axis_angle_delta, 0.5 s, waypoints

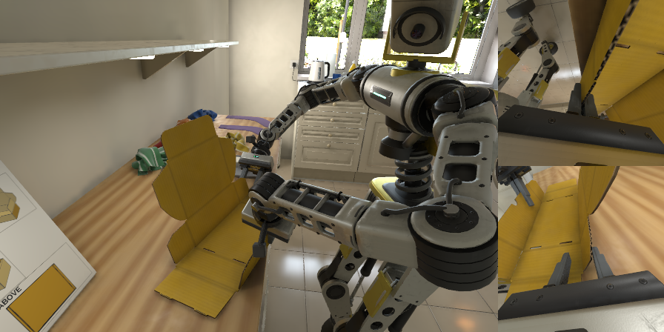R 433 -129 35, 32 79 -53, 93 -38 0, 40. L 383 150 42, -8 -50 -86, 88 -44 18, 3. Base. Camera 448 740 487, -2 -92 -40, -100 1 2

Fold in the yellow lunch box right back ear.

right position: -2.0 1.0 0.3; rotation: -0.73 -0.59 -0.35 0.3
left position: 0.0 0.0 -0.1; rotation: -0.74 0.64 0.18 0.5; gripper: 0.0
base: 0.0 0.0 0.0
